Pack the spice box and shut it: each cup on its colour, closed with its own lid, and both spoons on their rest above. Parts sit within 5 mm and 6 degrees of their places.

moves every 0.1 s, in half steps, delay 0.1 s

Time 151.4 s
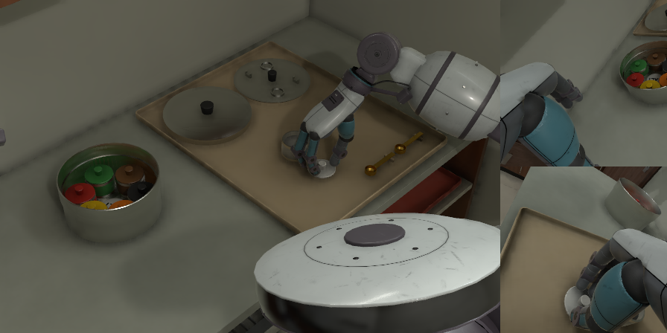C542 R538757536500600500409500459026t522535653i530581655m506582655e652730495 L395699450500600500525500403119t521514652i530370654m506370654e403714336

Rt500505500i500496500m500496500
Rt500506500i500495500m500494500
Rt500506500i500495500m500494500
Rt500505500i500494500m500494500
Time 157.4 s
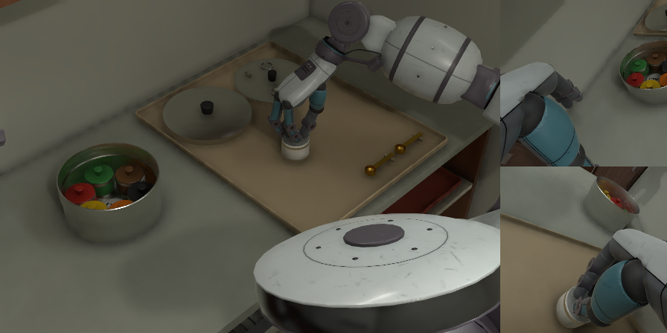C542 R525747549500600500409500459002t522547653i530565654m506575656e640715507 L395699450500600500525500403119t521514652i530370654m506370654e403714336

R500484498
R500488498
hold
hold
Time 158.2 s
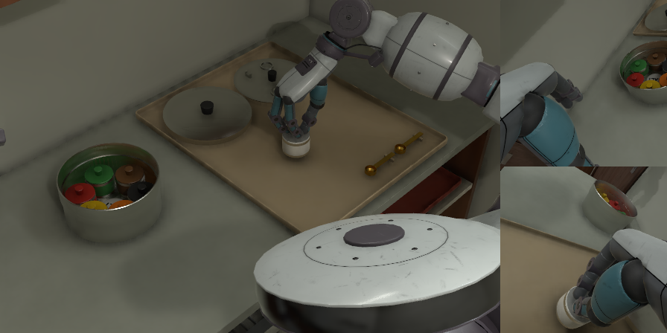C542 R525744549500600500409500459001t522547653i530564653m505574655e640715507 L395699450500600500525500403119t521514652i530370654m506370654e403714336

R498466498
R496452500
R494442499
R485436494
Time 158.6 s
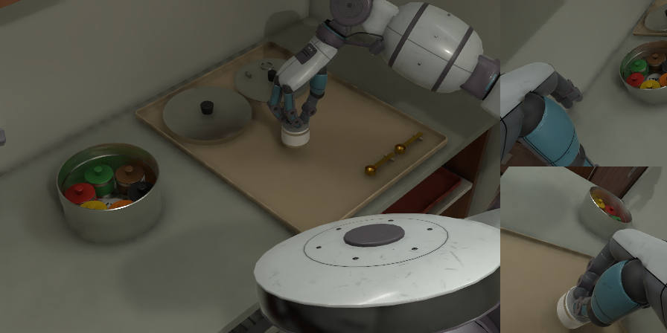C542 R525736549500600500409500459001t522547653i530564653m505574655e639713508 L395699450500600500525500403119t521514652i530370654m506370654e403714336

R471434487
R448446476
R431464470500502500500
R419484465t499511497i499497499
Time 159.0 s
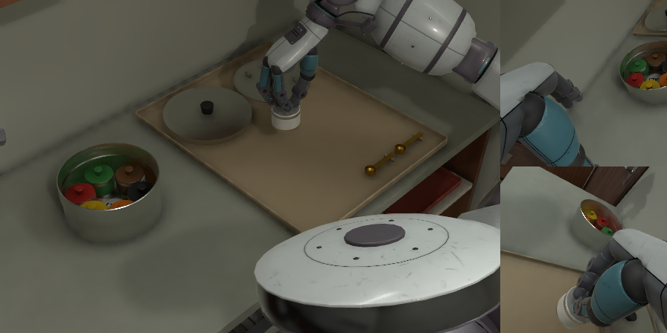C542 R517724546500600500409500459001t522547653i530564653m505574655e634708512 L395699450500600499525500403119t521514652i530370654m506370654e403714336

R417492465
R417498465500502502500
R417500465500504502500
R415500464
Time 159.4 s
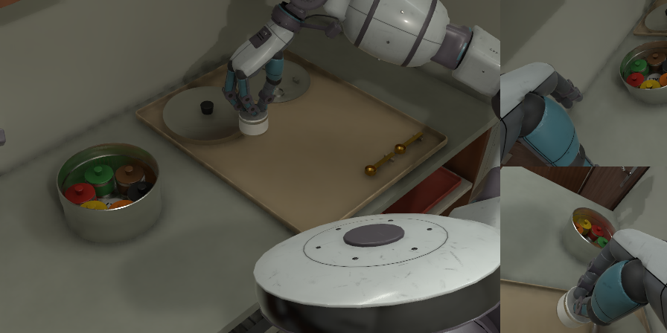C542 R501723538501600500408500461002t522547653i530564653m505574656e626698516 L395699450500600499525500403119t521514652i530370654m506370654e403714336

R413498464
R414498462500502502500
R414500460500504502500t499511496m501491496
R414502460
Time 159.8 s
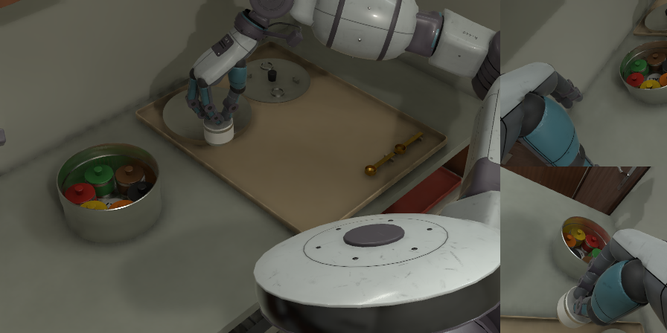C542 R484722531501600500407501462001t522547653i530564653m505574656e615688519 L395699450500600499525500403119t521514652i530370654m506370654e403714336

R414502462502502502500
R413502464502502502500e432462511
R413502466500504502500
R413502464
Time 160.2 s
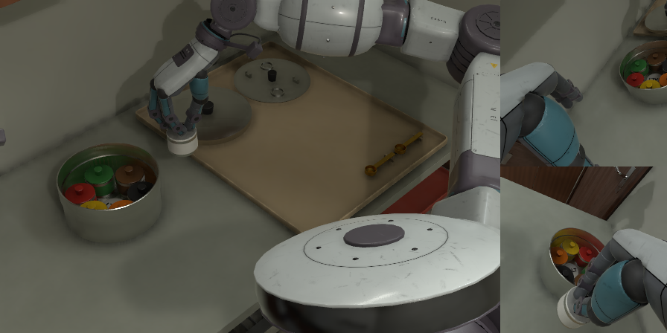C542 R466723523501600500407501464001t522547653i529564653m505574655e602678522 L395699450500600499525500403119t521514652i530370654m506370654e403714336

R416502462500502502500
R420502461502502502500
R424502463
R429500468500502502500
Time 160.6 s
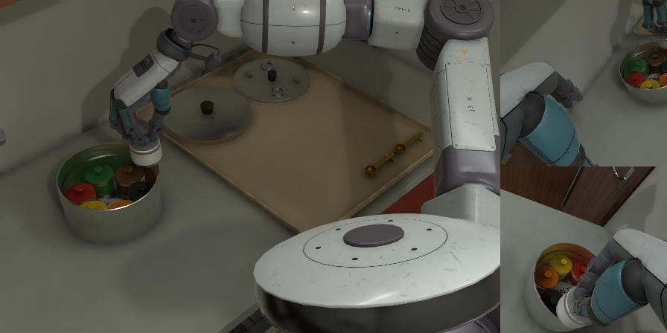C542 R449723515501600500406501466001t522547653i529564653m505574655e587671522 L395699450500600499525500403119t521514652i530370654m506370654e403714336

R437500473
R446500478500502502500
R458502481e462494500
R469500486t498510496
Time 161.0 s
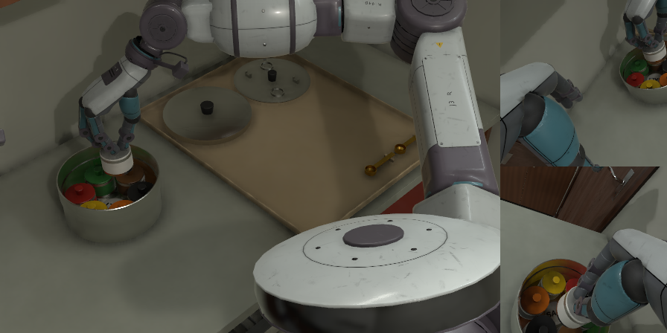C542 R438723510501600500406501466001t522547653i529564653m505574655e574666521 L395699450500600499525500403119t521514652i530370654m506370654e403714336

R479500492
R489500495
hold
hold
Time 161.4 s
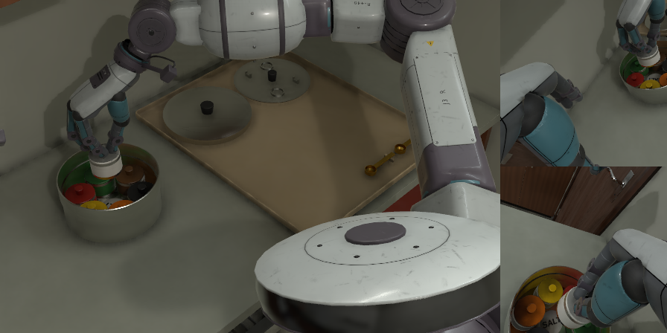C542 R433723508500600500406500467002t521547653i529563653m505574655e570665521 L395699450500600499525500403119t521514652i530370654m506370654e403713336

hold
hold
hold
R500506500
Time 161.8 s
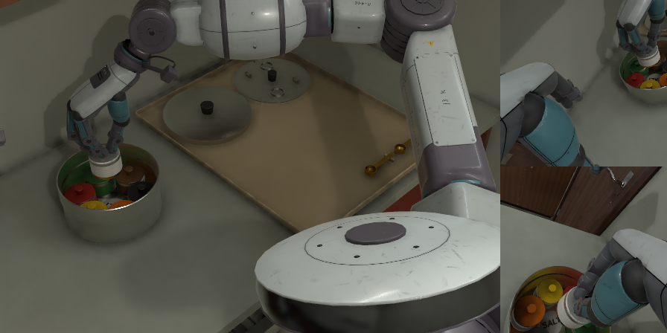C542 R433723508500600500406500467002t521547653i529563653m505574655e570665521 L395699450500600500525500403119t521514652i530370654m506370654e403713336

R502512500
R502522498500502500500
R502528498
R502532498
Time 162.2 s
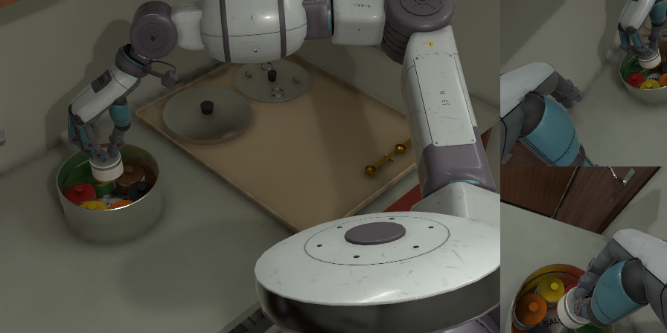C542 R434727508500600500405500468002t521547653i529563653m505574655e570666522 L395699450500600500525500403119t521514652i530370654m506370654e403713336

R500534500
R500532500
R500528498
R500524498
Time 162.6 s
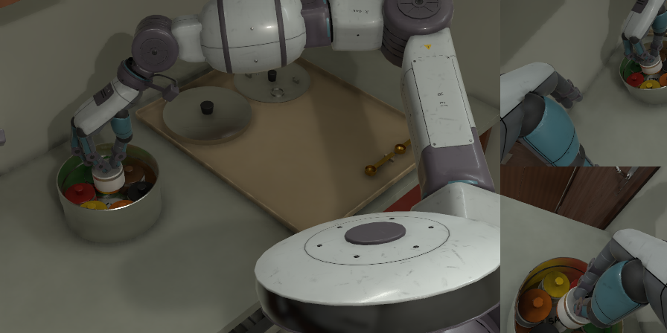C542 R434733508500600500405500468002t521547653i529563653m505574655e570668522 L395699450500600500525500403119t521514652i530370654m506370654e403713336

R502522498
R500520500
R500516500
R498514500
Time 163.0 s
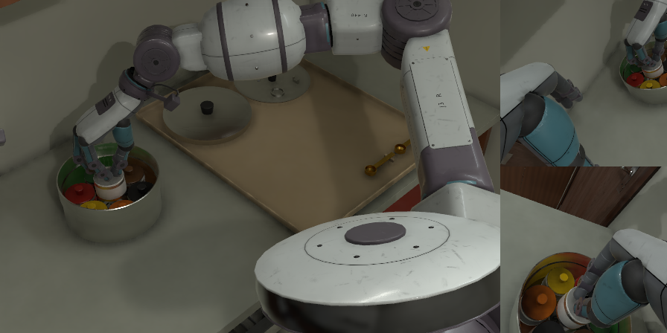C542 R434738508500600500405500468002t521547653i529563653m505574655e570669523 L395699450500600500525500403119t521514652i530370654m506370654e403713336

R500510500
hold
hold
hold
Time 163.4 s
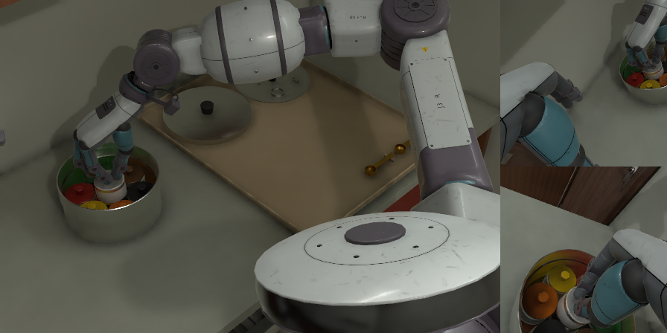C542 R434740508500600500405500468002t521547653i529563653m505574655e569670523 L395699450500600500525500403119t521514652i530370654m506370654e403713336

R500504500
R500510500t497511497i500498499
R500516500
R500518500
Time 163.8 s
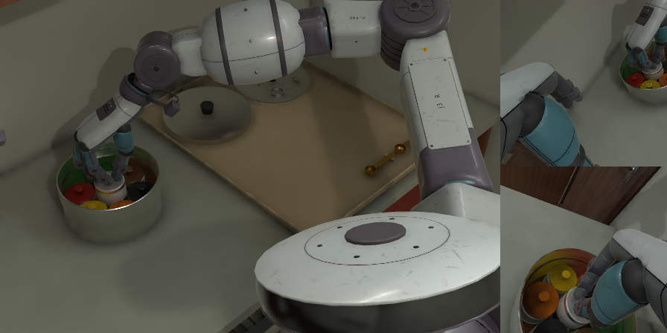C542 R434740508500600500405500468002t521547653i529563653m505574655e569670523 L395699450500600500525500403119t521514652i530370654m506370654e403713336

R502518500
R502518500
R502518500
R500516500
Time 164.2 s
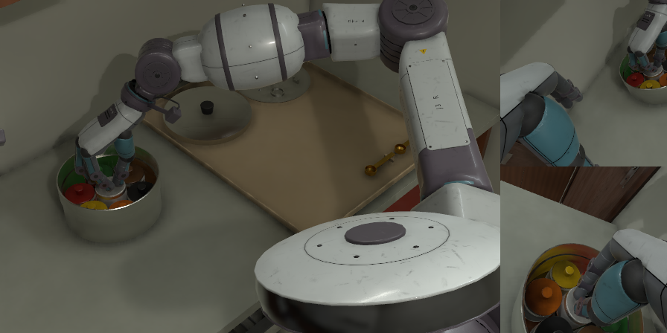C542 R434745508500600500405500468002t521547653i530563653m505574655e569671523 L395699450500600500525500403119t521514652i530370654m506370654e403713336

R500512500
R500510500
R500508500
R500506500
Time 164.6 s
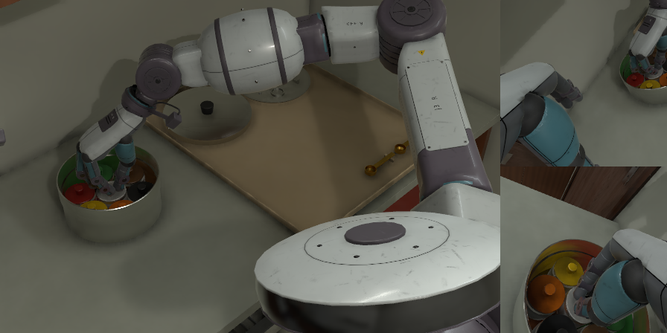C542 R434747508500600500405500468002t521547653i530563653m505574655e569672523 L395699450500600500525500403119t521514652i530370654m506370654e403713336

R500504500
hold
hold
Rt499505498i500499500m501495498
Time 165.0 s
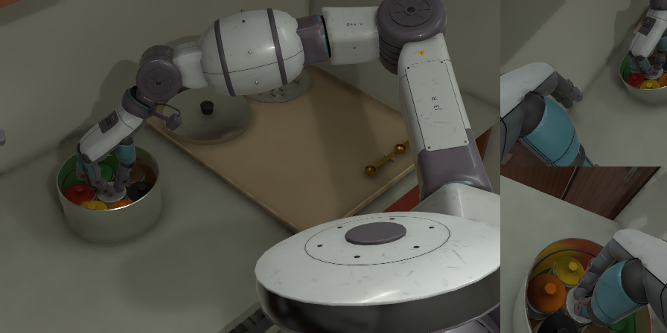C542 R434748508500600500405500468002t521547653i530563653m505574655e569672523 L395699450500600500525500403119t521514652i530370654m506370654e403713336

Rt500499500i500500501m500499500
R500500500i500501500m500501500
hold
Rt500499500i500502500m500501500
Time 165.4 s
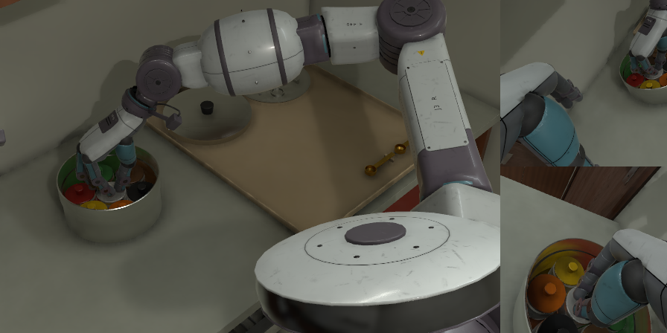C542 R434748508500600500405500468004t521545654i530564653m505575656e569672523 L395699450500600500525500403119t521514652i530370654m506370654e403713336

Ri500502500m500501500
Rt499494499i500507500m500505499
Rt500492500i500514501m501508499
Ri500516501m501507499
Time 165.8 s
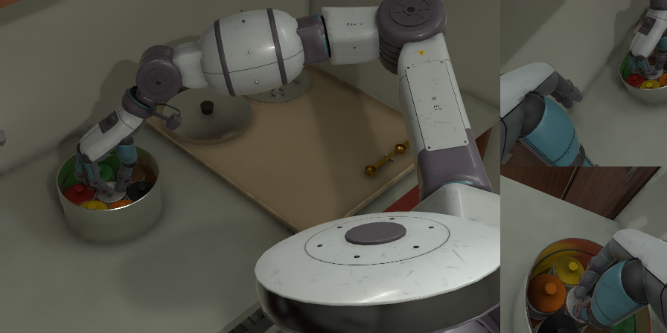C542 R434748508500600500405500468010t521542653i530567653m505579655e569672523 L395699450500600500525500403119t521514652i530370654m506370654e403713336

Rt500497500m501503499
Ri500503501m500498500
R500498500i500498501m500496500
R500496500m500495500
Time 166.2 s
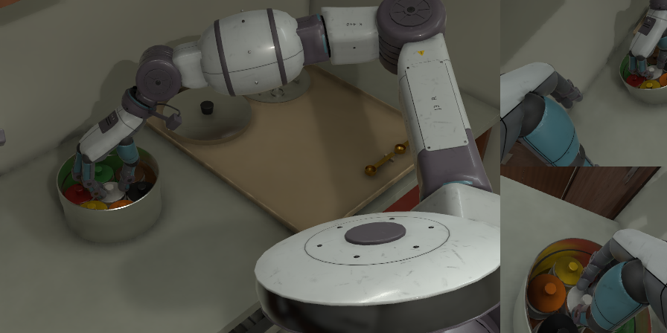C542 R434748508500600500405500468023t521538653i530581654m506582654e569672523 L395699450500600500525500403119t521514652i530370654m506370654e403713336

R498494500
R498492500m500498500
R500492500
R500490500
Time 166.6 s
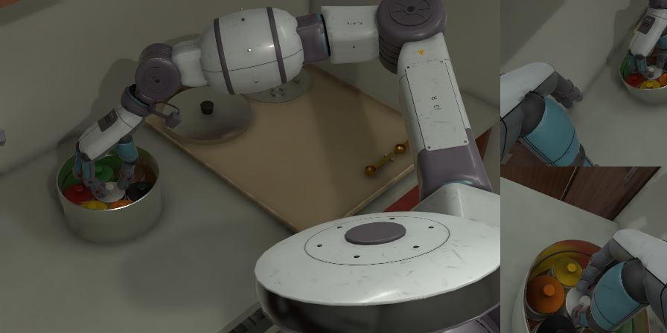C542 R434746508500600500405500468020t521538653i530578655m506578654e569672523 L395699450500600500525500403119t521514652i530370654m506370654e403713336

R500488500
R500484500
R502482500
R502484500
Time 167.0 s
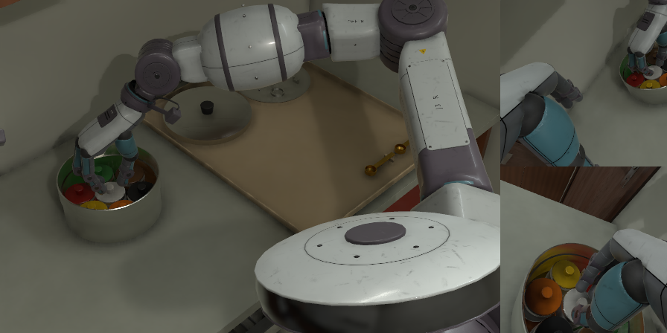C542 R434744508500600500405500468020t521538653i530578655m506578654e569671523 L395699450500600500525500403119t521514652i530370654m506370654e403713336

hold
hold
hold
R498494500t500498500i500502500m500502500
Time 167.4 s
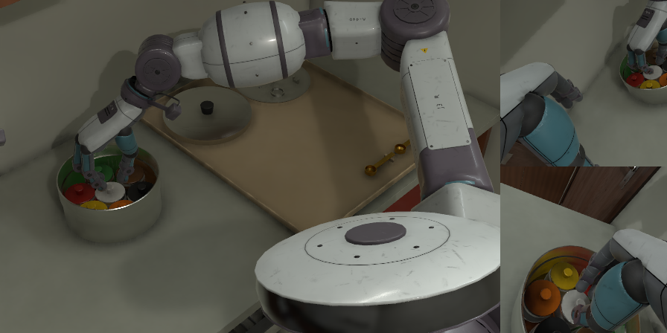C542 R434742508500600500405500468020t521538653i530578655m506578654e569671523 L395699450500600500525500403119t521514652i530370654m506370654e403713336

R498484500t500494500i500505500m500506500
R498470500t500493500i500507500m500507500
R502460502
R505446509
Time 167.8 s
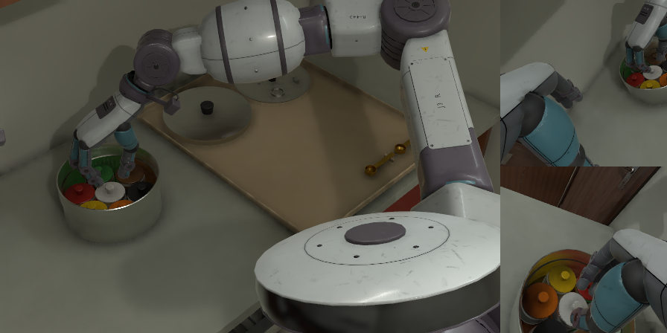C542 R434740508500600500405500468029t521533653i530582655m506583654e569670523 L395699450500600500525500403119t521514652i530370654m506370654e403713336

R514440520
R530454540500506500500
R548476560500514500500
R560496577500518500500
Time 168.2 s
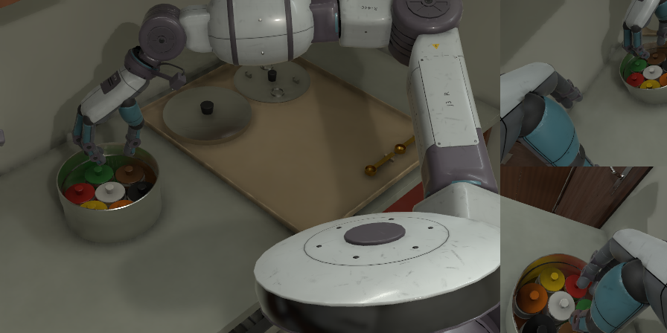C542 R438728513500600500405500470034t521531653i530585655m506585654e573667522 L395699450500600500525500403119t521514652i530370654m506370654e403713336

R561502585500518500500
R563504588500518498500e558530503
R563502586500518498500
R563500586500518498500
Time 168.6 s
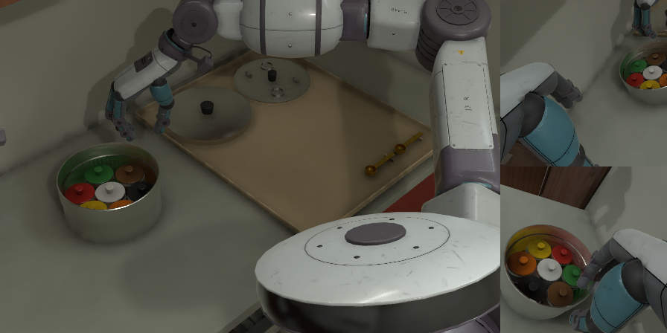C542 R450729530500600500402500482034t521531653i530585655m506585654e586672523 L395699450500600500525500403119t521514652i530370654m506370654e403714336

R563500588500518500500
R563500588500518500500
R562504590502518500500
R561506587502518498500
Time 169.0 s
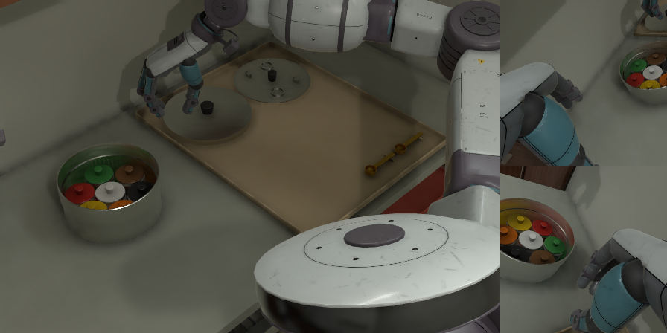C542 R461729546499600499400499494034t521531653i530585655m506585654e597677523 L395699450500600500525500403119t521514652i530370654m506370654e403714336

R561508587502518498500
R561506585500518498500
R563504586500518500500
R563502586500518500500
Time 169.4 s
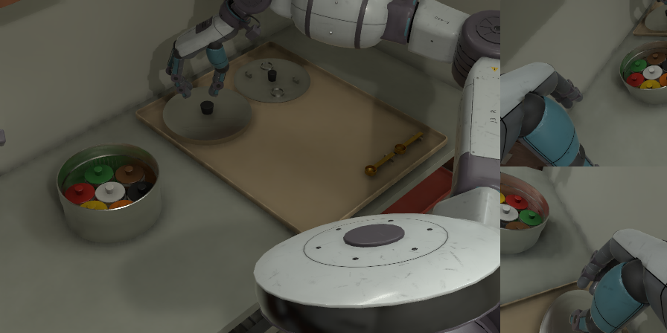C542 R475730566500600499400500508034t521531653i530585655m506585654e604681522 L395699450500600500525500403119t521514652i530370654m506370654e403714336

R563504584502518498500
R561504583502518498500
R561504583502518498500
R561502585500518500500
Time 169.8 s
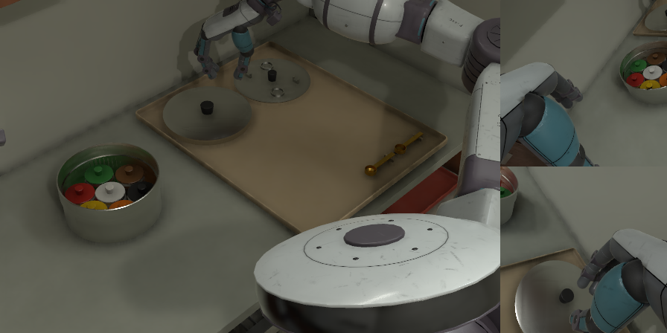C542 R488731583500600500402500520034t521531653i530585655m506585654e609684521 L395699450500600500525500403119t521514652i530370654m506370654e403714336

R563502588500518500500
R565504588502518500500
R563504588502518498500e498508502
R561504585502518498500
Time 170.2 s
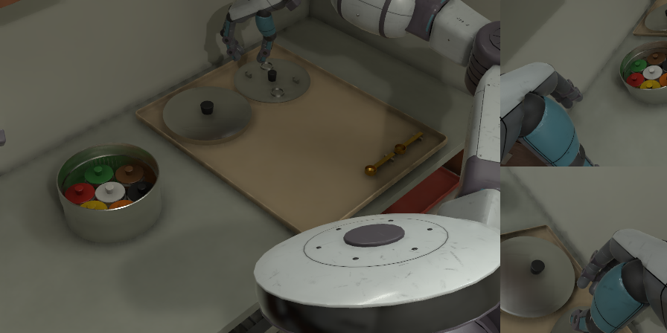C542 R501731601499600499405500532034t521531653i530585655m506585654e610686521 L395699450500600500525500403119t521514652i530370654m506370654e403714336

R556506579502516498500
R545516563502514500500
R533530546502510500500
R519542526500506498500
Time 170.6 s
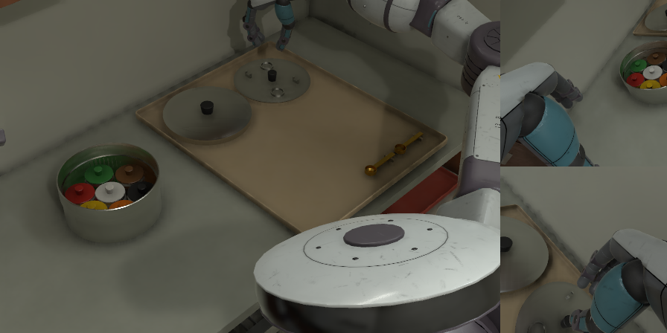C542 R511734615499600499409500542034t521531653i530585655m506585654e609686521 L395699450500600500525500403119t521514652i530370654m506370654e403714336

R507542511
R502536502
R500524500502500500500
R500512500
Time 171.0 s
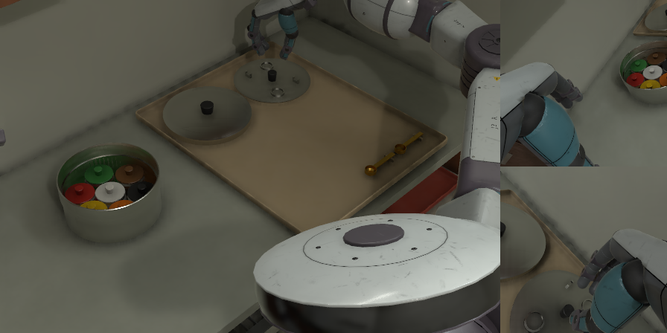C542 R513741618500600499410501544034t521531653i530585655m506585654e608688522 L395699450500600500525500403119t521514652i530370654m506370654e403714336

hold
hold
R500508500
R502516500
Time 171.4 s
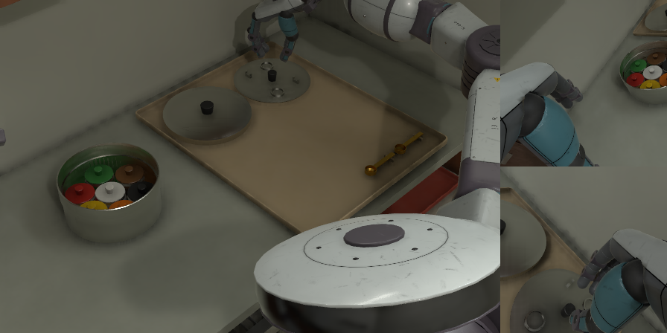C542 R513742618500600500410500544034t521531653i530585655m506585654e608688522 L395699450500600500525500403119t521514652i530370654m506370654e403714336

R502528500
R500534502
R500538502
R498536502
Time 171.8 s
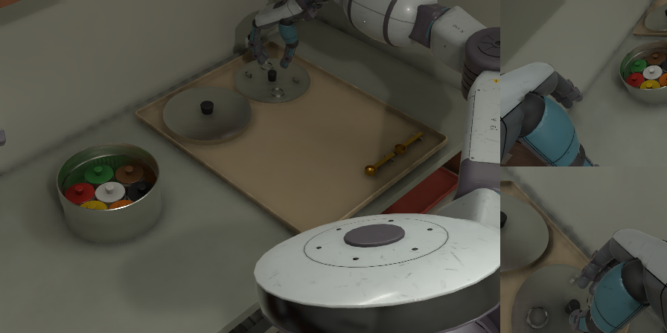C542 R513748618500600500410500544034t521531653i530585655m506585654e608689522 L395699450500600500525500403119t521514652i530370654m506370654e403714336

R500534502
R500528500
R500524500
R500520500
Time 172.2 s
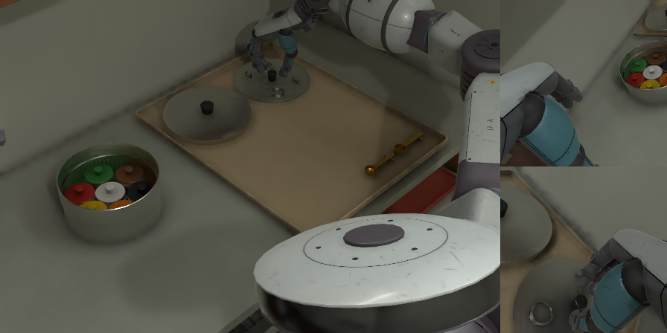C542 R513754618500600500410500544034t521531653i530585655m506585654e608691522 L395699450500600500525500403119t521514652i530370654m506370654e403714336

R500516502
R500510502
R500506500
hold
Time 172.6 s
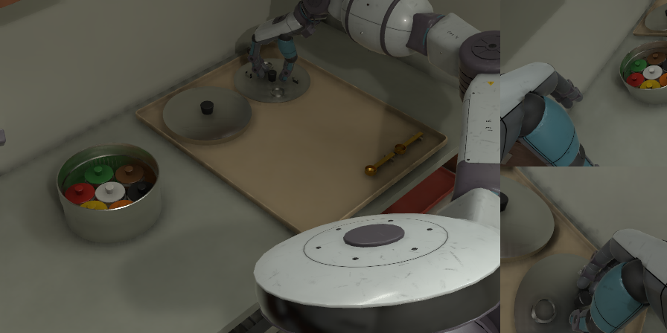C542 R513757619500600500410500544034t521531653i530585655m506585654e607691522 L395699450500600500525500403119t521514652i530370654m506370654e403714336

hold
hold
Rt501504500i500496500m500497500
Rt501505500i500494500m500495500
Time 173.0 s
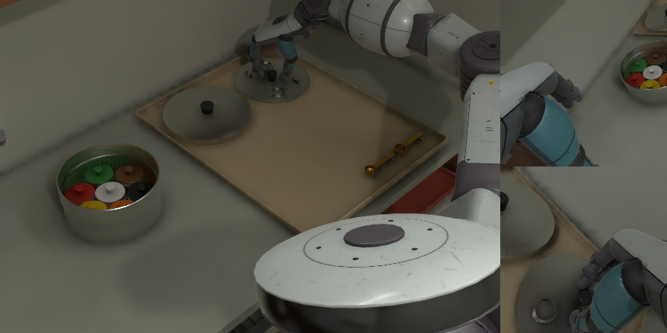C542 R513758618500600500410500544034t521531653i530585655m506585654e607691522 L395699450500600500525500403119t521514652i530370654m506370654e403714336

Ri500494500
Rt500504500i500494500m500495500
Rt500503500i500494500m500495500
Rt500503500i500494500m500495500
